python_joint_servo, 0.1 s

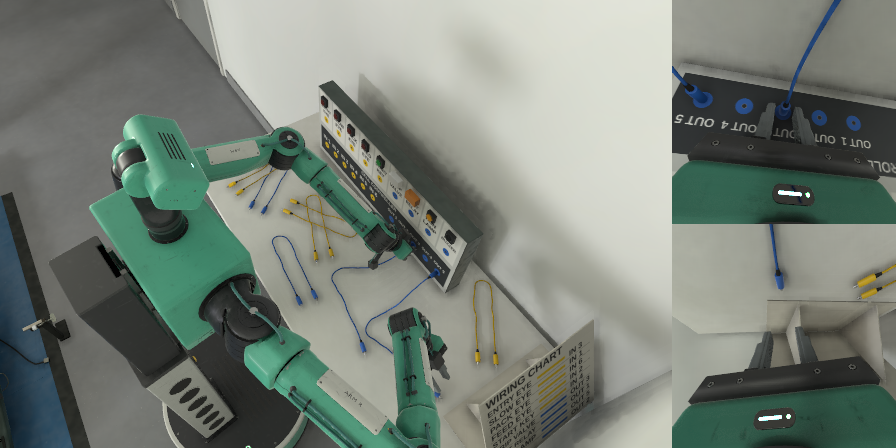R joints 78 83 -108 126 40 -94 133, 405 -543 916, 10 -64 -77, 99 16 -1, 33. L joints 80 -8 -111 70 42 -64 93, 663 -182 871, 64 -8 -77, 13 99 0, 27. Torso joints 689. Base. Camera -26 -627 2127, 37 43 -82, 77 -64 0
right.servo_j([1.362, 1.442, -1.884, 2.193, 0.694, -1.643, 2.320])
right.gripper.move(0.033)
left.servo_j([1.388, -0.145, -1.935, 1.228, 0.739, -1.109, 1.615])
left.gripper.move(0.027)
torso.move(0.689)
base.move(0.000, 0.000, 0.000)

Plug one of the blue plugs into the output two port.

left.servo_j([1.394, -0.140, -1.931, 1.242, 0.741, -1.117, 1.618])
